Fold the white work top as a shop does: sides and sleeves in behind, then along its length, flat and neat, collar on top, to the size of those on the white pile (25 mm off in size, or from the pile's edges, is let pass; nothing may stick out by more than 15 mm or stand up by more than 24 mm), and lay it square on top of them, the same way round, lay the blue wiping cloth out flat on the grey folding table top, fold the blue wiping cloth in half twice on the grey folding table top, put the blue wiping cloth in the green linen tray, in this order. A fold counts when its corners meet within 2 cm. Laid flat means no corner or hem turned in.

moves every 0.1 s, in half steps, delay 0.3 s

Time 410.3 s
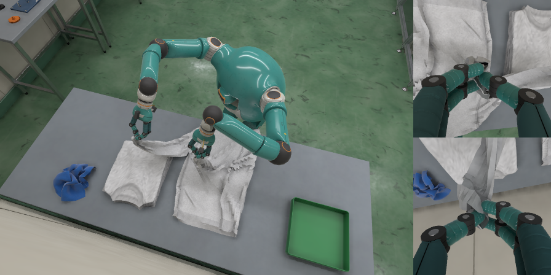C562 R424728370469581450586501449000t500495643i512506646m488505645e442699472 L490731350475595480405480523000t500505642i512494645m488493645e568707339

L512516492513466501500
L503526486513466501500
L495536482512464499500
L487546480511464498500
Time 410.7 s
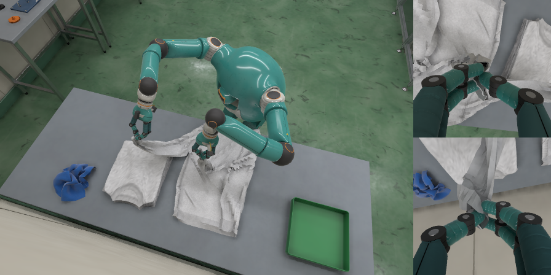C562 R424728370469581450586501449000t500495643i512506646m488505645e442699472 L494733349479596483403478495000t500505642i512494645m488493645e571708339

L480550477509466499500e489512498
L479552476509466499500
L478552474511466498500
L476556475511464498500
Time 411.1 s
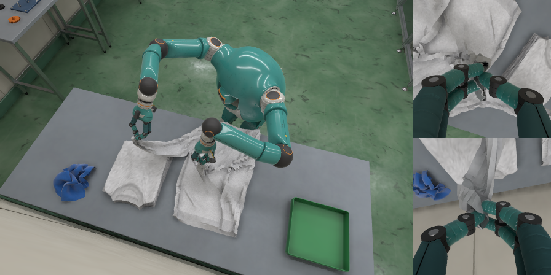C562 R424728370469581450586501449000t500495643i512506646m488505645e442699472 L492742345484598487407480468000t500504642i512494645m488493645e570711338

L473552475509466499500
L472550473508480497500
L469550472507494496500
L467552472506500494500
